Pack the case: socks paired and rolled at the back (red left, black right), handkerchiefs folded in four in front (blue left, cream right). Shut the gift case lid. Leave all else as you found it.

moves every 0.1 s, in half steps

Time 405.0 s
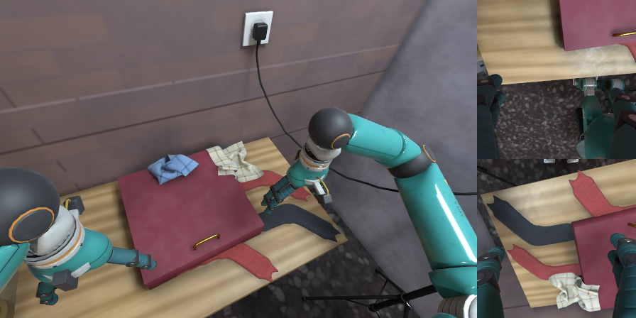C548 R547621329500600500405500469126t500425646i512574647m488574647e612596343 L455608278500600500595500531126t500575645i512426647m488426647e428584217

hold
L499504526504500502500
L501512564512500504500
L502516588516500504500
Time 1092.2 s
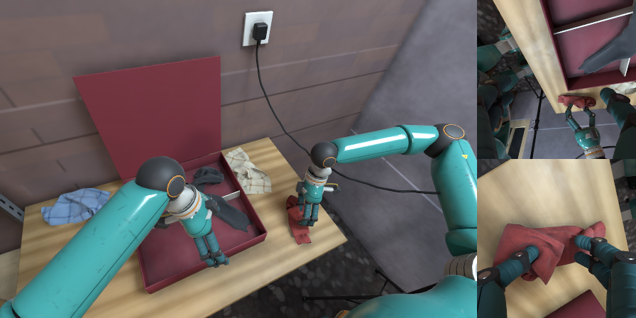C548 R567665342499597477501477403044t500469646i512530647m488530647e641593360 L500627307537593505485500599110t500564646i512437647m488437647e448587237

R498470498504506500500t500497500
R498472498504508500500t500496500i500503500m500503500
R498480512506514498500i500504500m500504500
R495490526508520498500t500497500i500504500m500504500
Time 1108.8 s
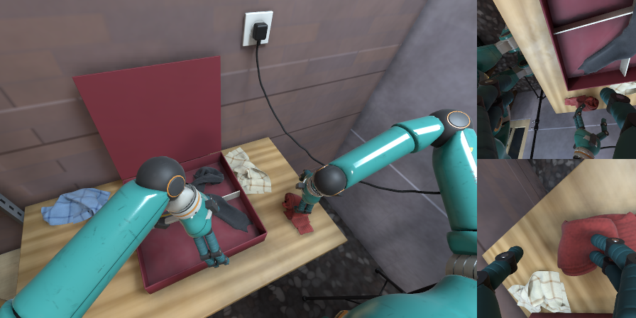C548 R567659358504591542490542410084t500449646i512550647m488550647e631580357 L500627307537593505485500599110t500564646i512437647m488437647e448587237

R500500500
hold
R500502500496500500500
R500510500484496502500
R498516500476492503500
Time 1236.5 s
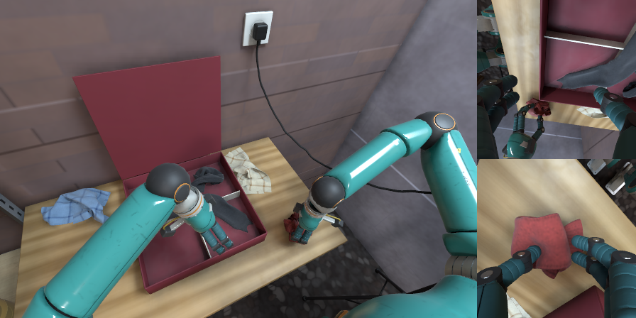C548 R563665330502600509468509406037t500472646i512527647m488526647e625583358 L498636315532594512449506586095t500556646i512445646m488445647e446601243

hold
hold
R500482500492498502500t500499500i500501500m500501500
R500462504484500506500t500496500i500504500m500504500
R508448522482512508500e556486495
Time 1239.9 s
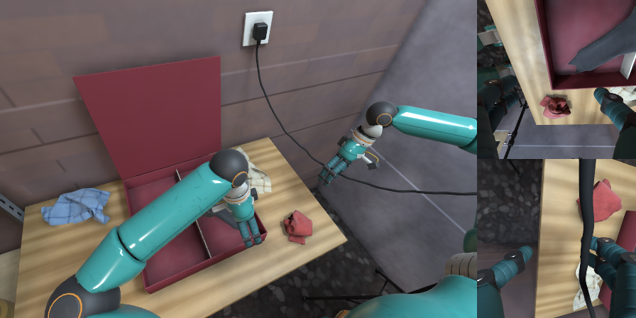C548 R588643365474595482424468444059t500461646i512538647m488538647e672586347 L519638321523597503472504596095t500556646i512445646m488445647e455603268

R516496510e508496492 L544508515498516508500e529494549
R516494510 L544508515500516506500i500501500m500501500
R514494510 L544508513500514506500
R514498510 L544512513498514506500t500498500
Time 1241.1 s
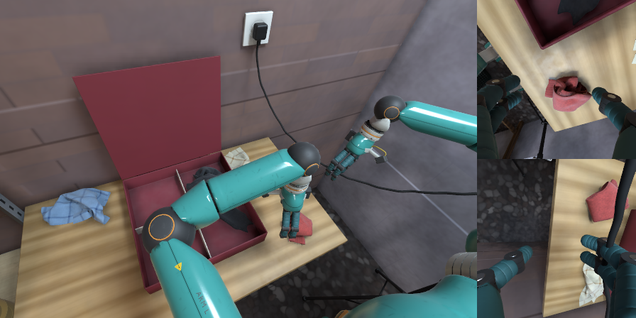C548 R594641369474595482424468444059t500461646i512538647m488538647e675586345 L548646330507600495506505600089t500554646i512447647m488448647e480603297

L542520515500516506500t500499500i500501500
L542520515500514506500
L538526513500512506500
L536530513500512504500
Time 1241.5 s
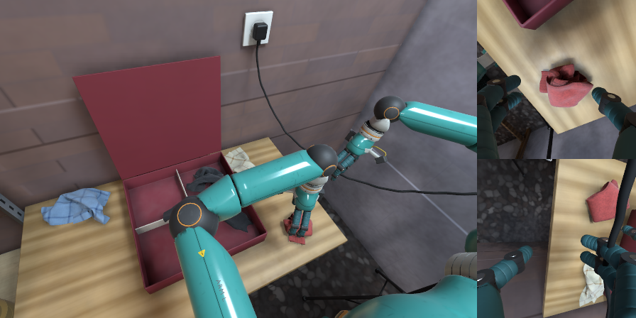C548 R594641369474595482423468444059t500461646i512538647m488538647e675586345 L557651333502600493517506598088t500554646i512448647m488448647e490605303

L536532515500510504500
L532528513500510504500
L520516508
hold
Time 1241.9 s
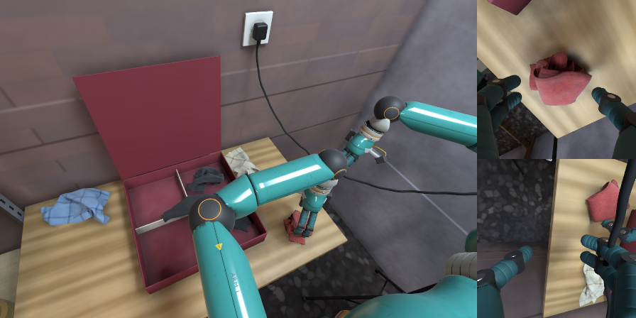C548 R594641369474595482423468444059t500461646i512538647m488538647e675586345 L563657335498600493523507597088t500553646i512448647m488448647e498607306

L500500500500500500500
hold
L502504500t500501500i500499500m500499500
L512526504
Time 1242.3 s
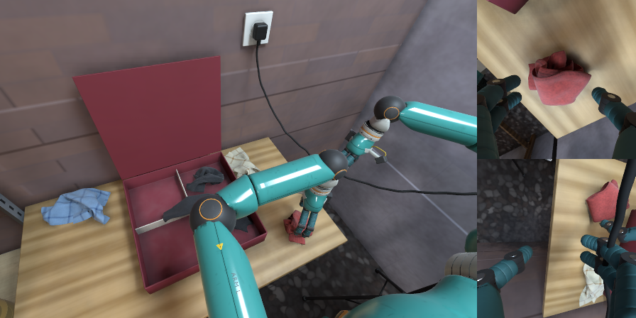C548 R594641369474595482424468444059t500461646i512538647m488538647e675586345 L564658336498600493523507597089t500554646i512448647m488448647e498607306

L522552508
L518562506
L506554502e504524500
L500532500e498510500
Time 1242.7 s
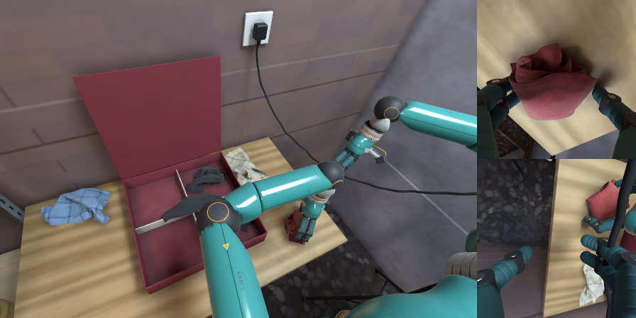C548 R594641369474595482423468444059t500461646i512538647m488538647e675586345 L566670337498600493523508597090t500554646i512448647m488447647e501613307

hold
hold
L500500500t500495500i500504500m500504500
Lt500494500m500505500
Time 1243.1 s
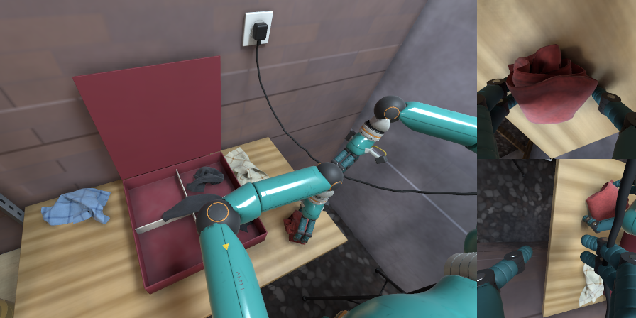C548 R594641369474595482424468444059t500461646i512538647m488538647e675586345 L566670337498600493523507597088t500553646i512448647m488448647e501614307

Li500504500m500505500
Li500504500m500505500
Li500505500m500505500
Lt500499500
Lt500497500
Lt500501500i500501500
Lt500498500i500503500m500503500
Lt500498500
Lt500497500i500503500m500503500
Lt500497500i500503500m500503500
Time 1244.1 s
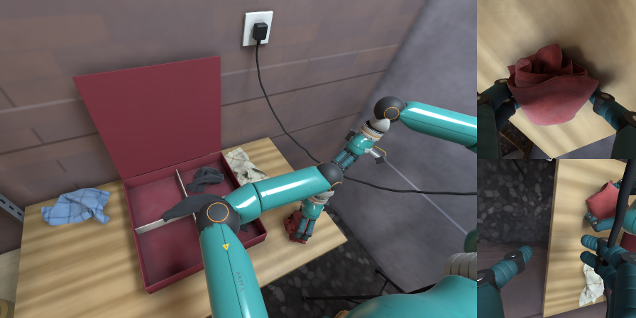C548 R594641369474595482424468444059t500461646i512538647m488538647e675586345 L566670337498600493523507597069t500545646i512459647m488459647e501614307

Lt500497500i500503500m500503500
L500498500t500497500i500503500m500504500
Lt500497500i500503500
Lt500497500i500503500m500504500
Lt500497500i500503500
Lt500497500i500503500m500503500
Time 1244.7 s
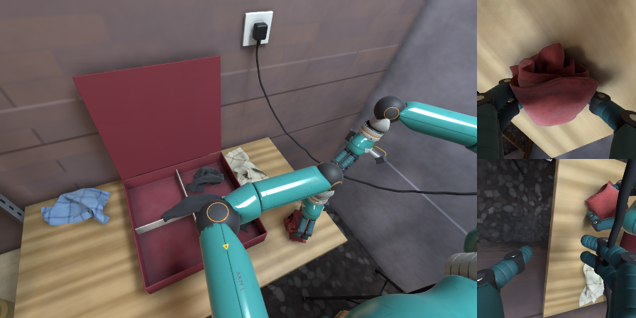C548 R594641369474595482424468444059t500461646i512538647m488538647e675586345 L566670337498600493523507597061t500541646i512462647m488463647e501614307

Lt500497500i500504500m500503500
Lt500497500m500504500
Lt500497499i500504499
Lt500497499m500504499
Lt500497500i500503500
Lt500497500i500503500m500503500
L500496500
L496474500t500498500i500503500m500503500
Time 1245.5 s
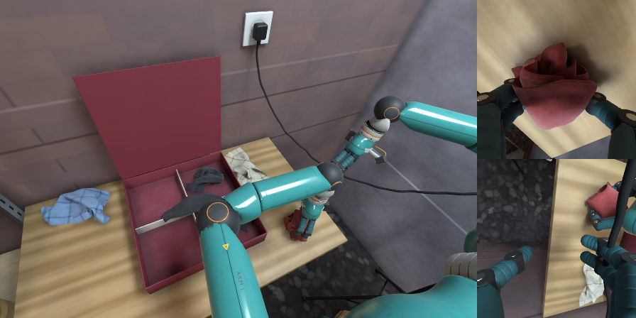C548 R594641369474595482424468444059t500461646i512538647m488538647e675586345 L566670337498600493523507597048t500534645i512469646m488470646e501613307

L494448500t500498500i500503500m500503500
L492430500502498500500t500497500m500503500
L490426502504496500500i500502500
L492452502t500497500i500502500m500502500
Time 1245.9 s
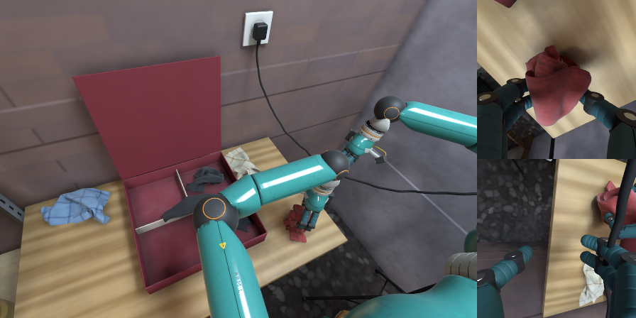C548 R594641369474595482424468444059t500461646i512538647m488538647e675586345 L565656337498600495522506597042t500532645i512472646m488473646e499606307

Li500503500m500503500
L500498500t500498500
L500500500t500498500i500503500m500503500
Lt500496500i500504500m500503500
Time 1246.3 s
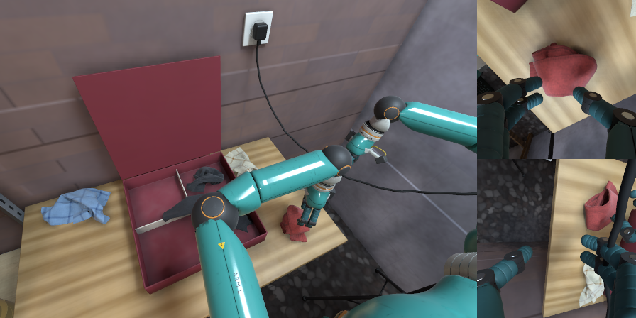C548 R594641369474595482424468444059t500461646i512538647m488538647e675586345 L564654337498600495522506597037t500529645i512475646m488476646e499605306

Lt500496500
Lt500496500
Lt500499500
L500502502t500502500i500498500m500498500
L498504504496502500500t500509501i500490501m500491501
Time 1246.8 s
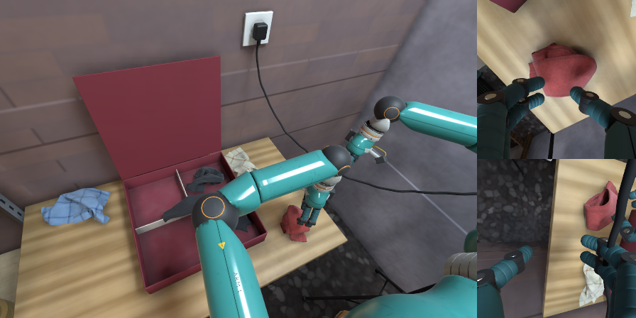C548 R594641369474595482424468444059t500461646i512538647m488538647e675586345 L564654337498600494522506597032t500526645i512477646m488477646e499605307

L498510506496504500500t500507500i500491500m500492500
L500516506t500514500i500484500m500484500
L502528506t500505500i500494500m500494500
L502540504t500510500i500489500m500488500
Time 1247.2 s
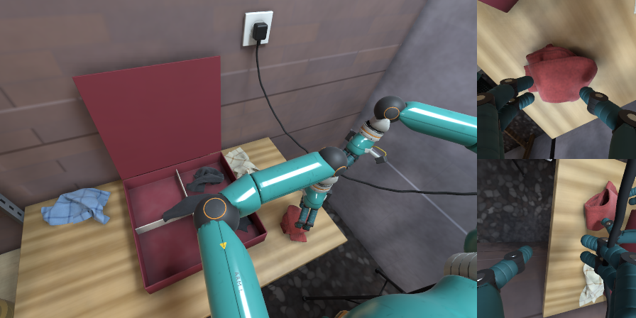C548 R594641369474595482424468444059t500461646i512538647m488538647e675586345 L564659338498600493523507597056t500538646i512464647m488464647e500608307

L502552500t500515500i500484500m500484500e500524500
L500562498t500523500i500477500m500477500e498526498
L500552498t500520500i500480500m500480500
L500524500
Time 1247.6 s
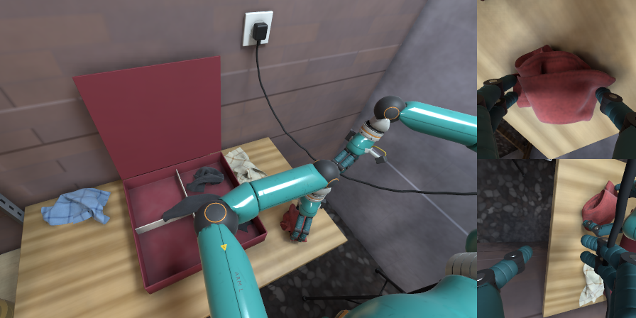C548 R594641369474595482423468444059t500461646i512538647m488538647e675586345 L564670338498600493523507597102t500560646i512441647m488441647e500613307

hold
L500502500t500503499
Lt500502499
hold
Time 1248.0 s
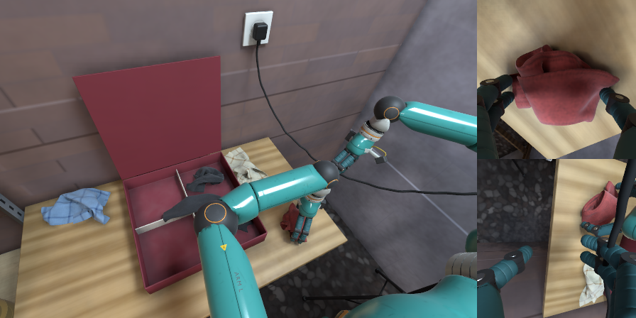C548 R594641369474595482424468444059t500461646i512538647m488538647e675586345 L564670338498600493523507597108t500564645i512438647m488438647e500614307

Lt500494500i500504499m500505499
Li500509500m500509500
Lt500489501i500509500m500511500
L500502500t500490500i500512500m500512500
Li500512500m500511500
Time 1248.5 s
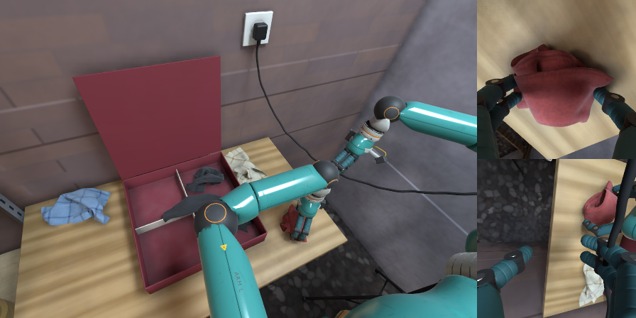C548 R594641369474595482424468444059t500461646i512538647m488538647e675586345 L564670338498600493523507597091t500555646i512447647m488448647e500614307

L498502500t500494500i500511500m500512500
Lt500494500i500512500m500512500
Lt500493500i500512500m500512500
L500498500t500491500i500512500m500512500
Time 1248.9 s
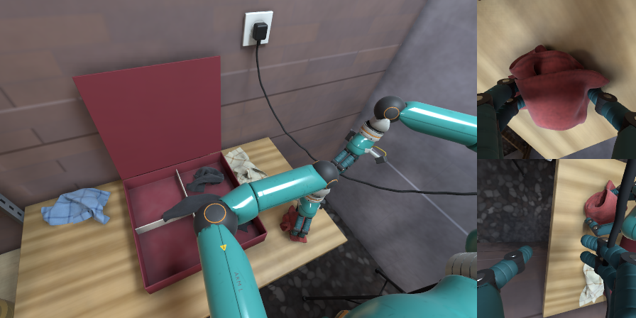C548 R594641369474595482424468444059t500461646i512538647m488538647e675586345 L564670338498600493523507597067t500547645i512463647m488464647e499614307

Lt500491500i500512500m500512500
L500498500t500488500i500512500m500512500
Lt500488500i500513500m500513500
Lt500488500i500506500m500506500
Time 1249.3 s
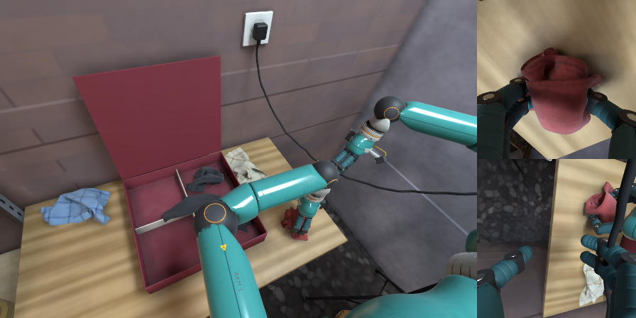C548 R594641369474595482424468444059t500461646i512538647m488538647e675586345 L564670338498600493523507597040t500534645i512476647m488478647e499614307

Lt500488500i500506500m500506500
Lt500488500i500504500
Lt500499499i500504499m500504499
Lt500496498i500508498m500508498
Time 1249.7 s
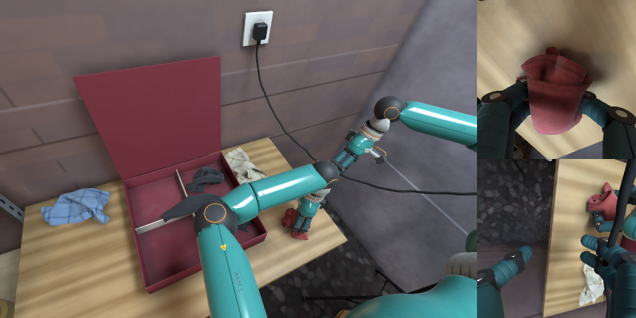C548 R594641369474595482424468444059t500461646i512538647m488538647e675586345 L564670338498600493523507597024t500523645i512481647m488483647e499614307

Lt500493497i500511497m500510497
hold
hold
Lt500496499m500504499
Lt500496499
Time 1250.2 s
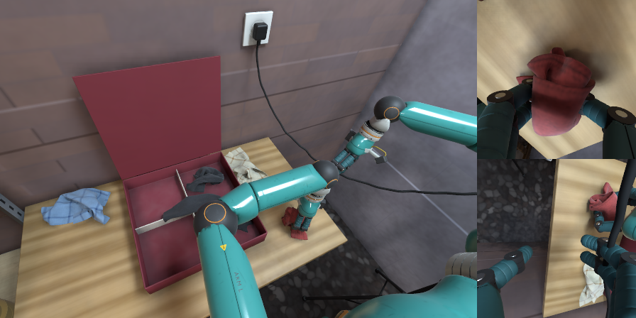C548 R594641369474595482424468444059t500461646i512538647m488538647e675586345 L564670338498600493523507597013t500519643i512488645m488490645e499614307

L500488500i500504499
L498456502
L496436502
L490440500502498500500t500497500
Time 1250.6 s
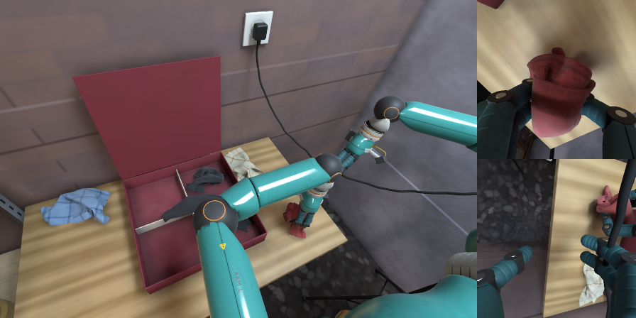C548 R594641369474595482424468444059t500461646i512538647m488538647e675586345 L564662338498600493523507597012t500519644i512489646m488491645e499609307

L486450498504496500500
L486454496504496498500i500503499m500502500
L482456498504494498500t500498500i500502500
L472460499504492500500t500499500m500501500
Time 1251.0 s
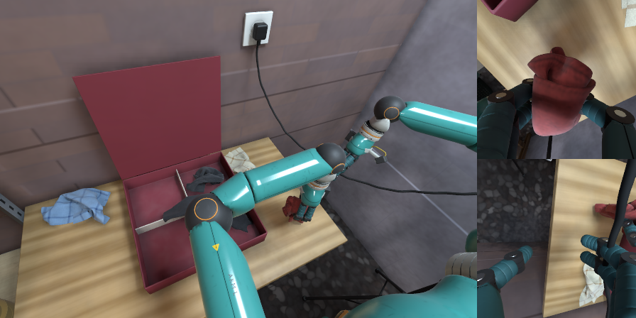C548 R594641369474595482424468444059t500461646i512538647m488538647e675586345 L560652338499600496520504598013t500519644i512488646m488490646e496604305

L464464499504492500500t500499500i500502500m500501500
L462466499504492500500t500499500i500502500e466476481
L460468499504490500500t500500501
L454472501504490500500m500501500
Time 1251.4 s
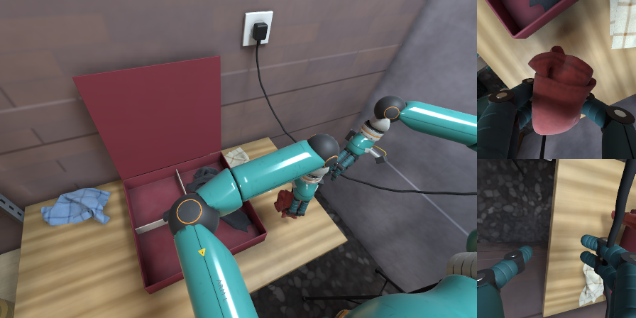C548 R594641369474595482424468444059t500461646i512538647m488538647e675585345 L552644338500600500513500599015t500521645i512488647m488490646e489599301

L448480501504490500500t500499500
L448482503504492500500
L444484505504490500500
L432488506504488500500
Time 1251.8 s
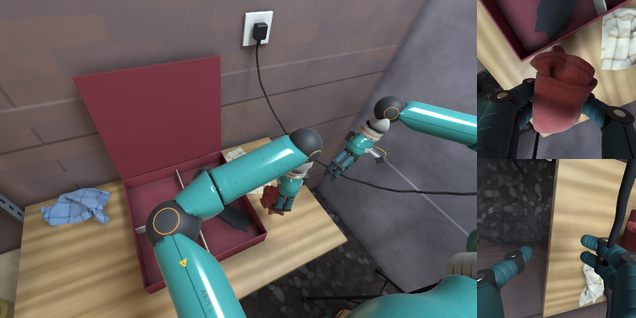C548 R594641369474595482424468444059t500461646i512538647m488538647e675585345 L541640339500600503506497600015t500521646i512488647m488490646e480598296

L420494506506486500500
L418498506506486500500
L418498506506484500500e453496457
L420496504506484500500
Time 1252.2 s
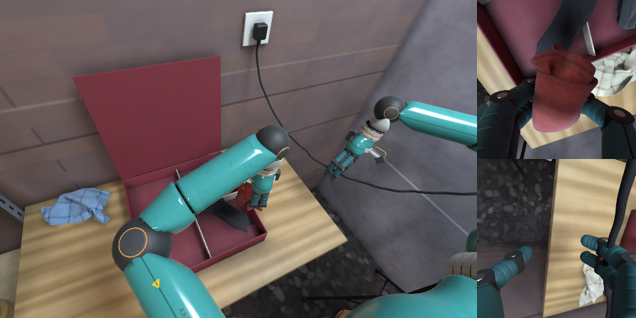C548 R594641369474595482424468444059t500461646i512538647m488538647e675586345 L523639340500600507495493600015t500521646i512488647m488490646e469598287

L420494504506486502500
L416496506506486502500
L416500506504486500500
L416498506506486502500
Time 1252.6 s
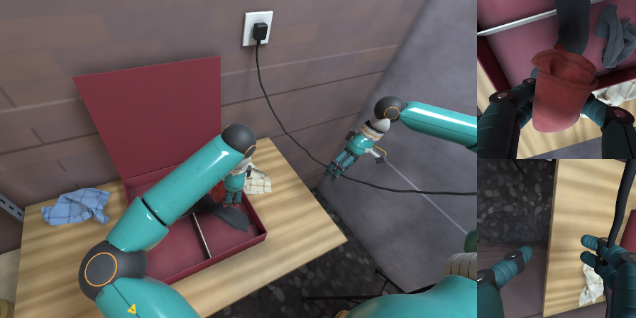C548 R594641369474595482424468444059t500461646i512538647m488538647e675586345 L505638341498599511484489598015t500521646i512488647m488490646e461599278

L418498506506486502500
L422502504506488502500e477498461
L420506504506488502500e477498461
L416506504506486502500e481500466
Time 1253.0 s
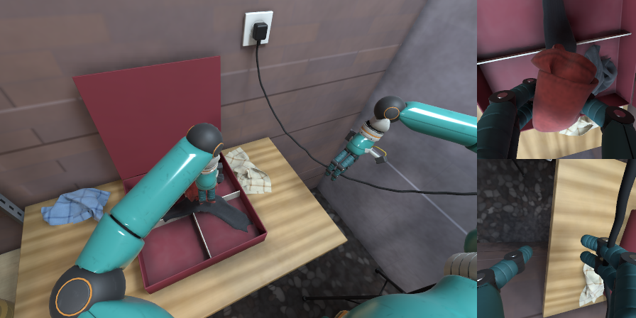C548 R594641369474595482423468444059t500461646i512538647m488538647e675586345 L487639342495599515475484596015t500521646i512488647m488490646e456599269

L416504506506486502500
L416502504506488502500
L422502504506488502500
L432506504506488502500
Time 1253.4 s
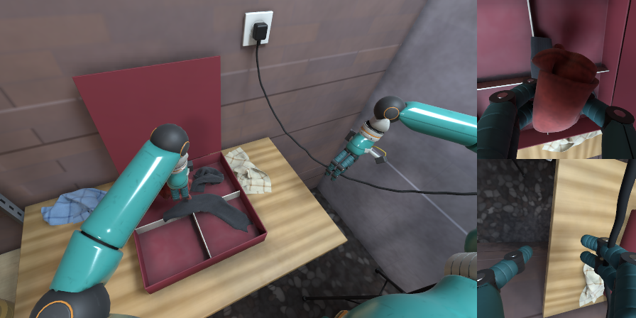C548 R594641369474595482424468444059t500461646i512538647m488538647e675586345 L469639344493598519466480592015t500521646i512488647m488490646e453600263

L440510503506490504500
L446510503508492504500
L444516505508490504500
L442532511510490504500
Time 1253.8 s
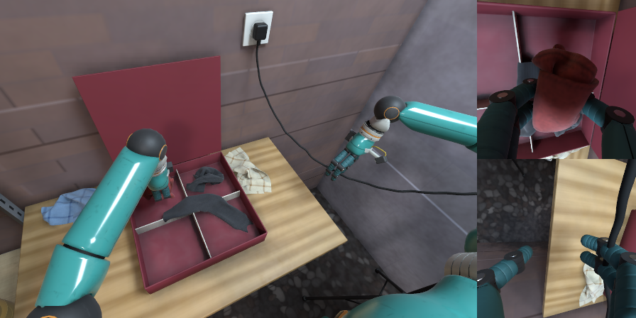C548 R594641369474595482424468444059t500461646i512538647m488538647e675586345 L456642345489597523460474588015t500521646i512488647m488490646e451601259

L452536513510492504500
L474522507506496504500
hold
hold
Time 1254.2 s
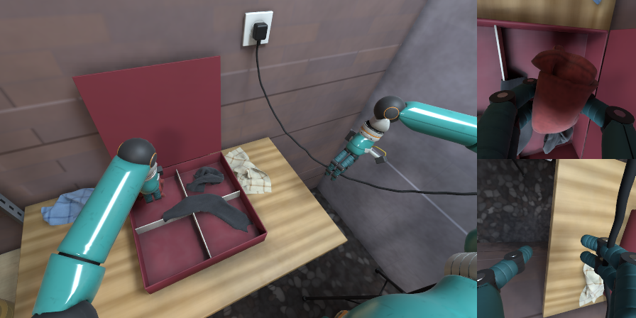C548 R594641369474595482423468444059t500461646i512538647m488538647e675586345 L449647347486595527458469585015t500521646i512488647m488490646e450604257

hold
hold
hold
hold
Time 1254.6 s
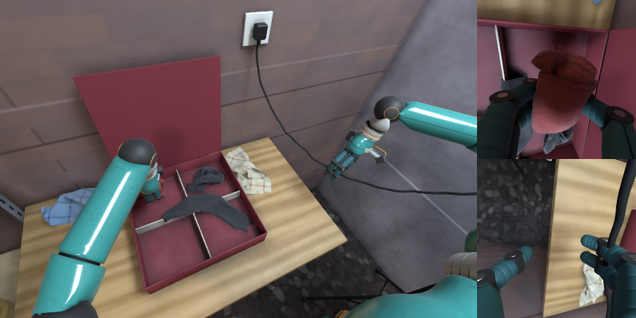C548 R594641369474595482423468444059t500461646i512538647m488538647e675586345 L449647346486595527458469585015t500521646i512488647m488490646e450604257

hold
L496514502494500496500
L492528506486500492500
L488534518486500492500
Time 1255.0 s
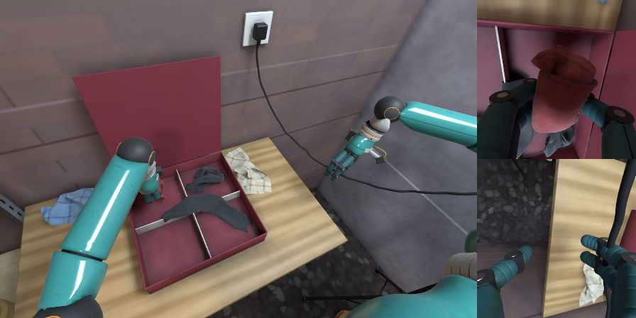C548 R594641369474595482423468444059t500461646i512538647m488538647e675586345 L449650347489597523457475587015t500521646i512488647m488490646e451605260

L483534530490500496500
L481534532498500500500e515508534
L483534532504500502500
L485532528514500506500
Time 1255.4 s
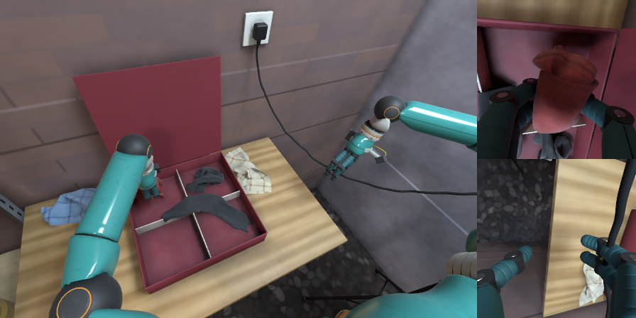C548 R594641369474595482423468444059t500461646i512538647m488538647e675585345 L445656353490598519457479587015t500521646i512488647m488490646e454607268

L490528522520500510500
L494514512516500508500
hold
hold
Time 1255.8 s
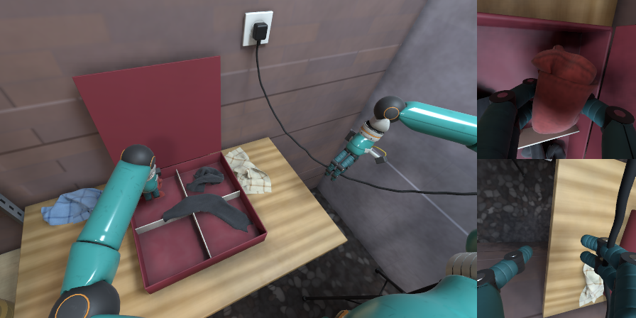C548 R594641369474595482424468444059t500461646i512538647m488538647e675585345 L443661357485595529458468585015t500521646i512488647m488490646e453610265

hold
L498508502514500506500
L496514502528500515500
L498514496532500517500
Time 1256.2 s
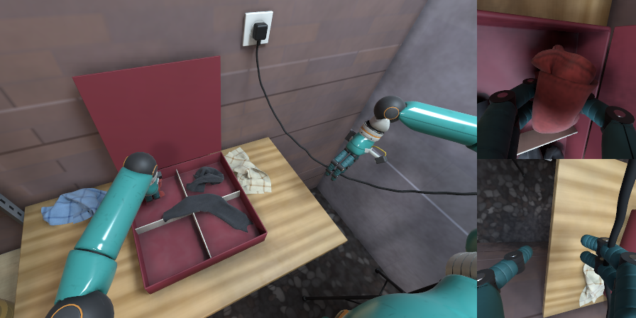C548 R594641369474595482424468444059t500461646i512538647m488538647e675585345 L443662357480590538460457581015t500521646i512489647m488490646e451611260

L502510494534500517500
L506508492534500517500
L506506490534500515500
L506506488532500515500
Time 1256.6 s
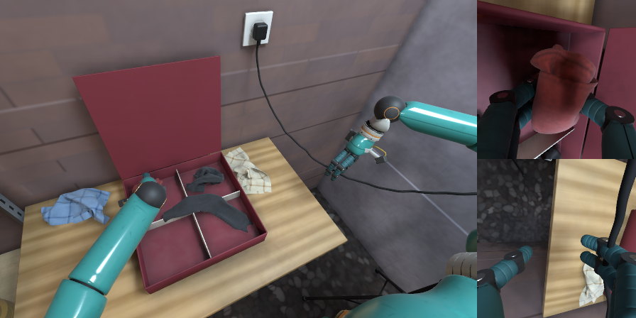C548 R594641369474595482424468444059t500461646i512538647m488538647e675585345 L443664356470575559467434567014t500521646i512489647m488490646e447613248

L506504488528500513500
L504502492518502508500
hold
L500500500500500500500
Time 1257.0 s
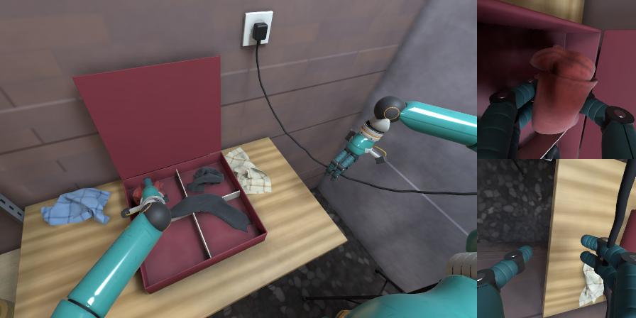C548 R594641369474595482424468444059t500461646i512538647m488538647e675585345 L444664354466564569472423558014t500521646i512489647m488490646e446615243

hold
hold
L502496498494500498500
L504494496486500494500i500499500m500499500
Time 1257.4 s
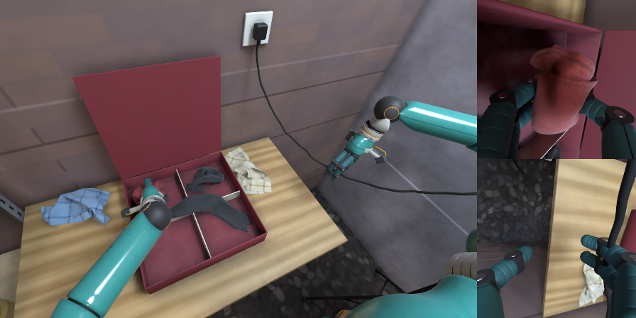C548 R594641369474595482423468444059t500461646i512538647m488538647e675585345 L444664354466565568471424558014t500521646i512489647m488490646e446615243

L504494496482500492500t500501500i500495500m500494501
L502496494482500492500t500499500i500493500m500492500
L502498494482500490500t500503500i500490500m500489500
L502498494480500490500t500501500i500494500m500494500
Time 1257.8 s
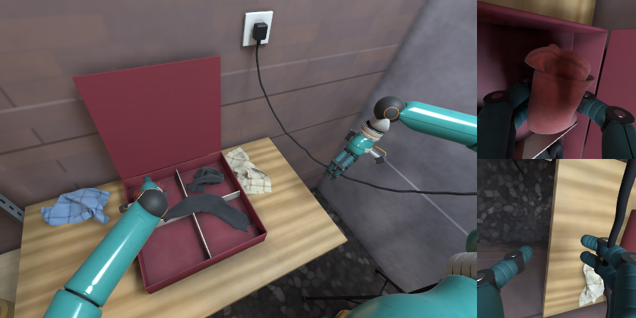C548 R594641369474595482423468444059t500461646i512538647m488538647e675585345 L445663353471576558466435568022t500521646i512482647m488483647e446612246

L502498494480500492500t500504500i500494500m500493500
L502498494480500492500
L502498494478500490500t500504500i500496500m500495500
L502498494478500490500
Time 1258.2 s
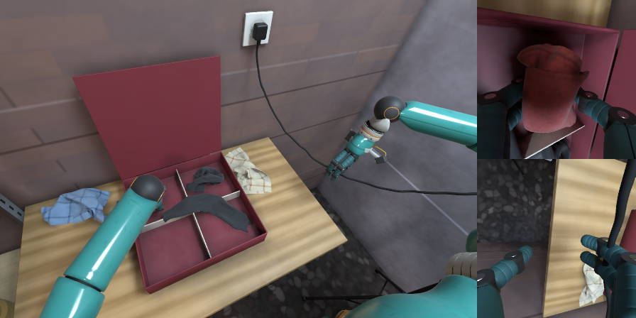C548 R594641369474595482423468444059t500461646i512538647m488538647e675585345 L446663351477586545462449577032t500525646i512476647m488476647e447611251

L504498496478500488500t500503500i500498500m500497500
L502498496476498487500i500498500m500497500e511490536
L502498496474500487500t500502500m500498500
L502500496474500489500i500498500
